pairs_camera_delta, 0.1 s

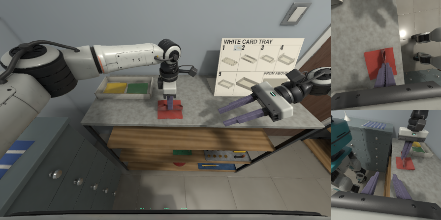R 226 25 434, -79 40 46, 1 -74 67, 50. L 23 -18 554, 5 63 77, -1 78 -63, 2. Base. Head 0 49. Camera 1352, 0 -66 -75

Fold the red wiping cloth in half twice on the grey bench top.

R: position x=+0 y=+0 z=+0 rotation rx=+0.0 ry=+0.1 rz=-0.1 | L: position x=+0 y=+0 z=+0 rotation rx=+0.2 ry=+0.4 rz=-0.3 grip=-2
